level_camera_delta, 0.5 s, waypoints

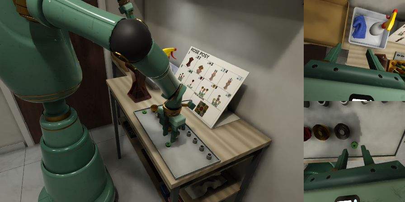R 77 535 580, -2 100 -1, 57 0 -82, 38. L -118 232 1295, 34 93 16, 42 0 -91, 70. Base. Camera 1393, 1 53 84, 100 -1 0

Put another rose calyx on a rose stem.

R499537500500500499500 L500500500 B500500500
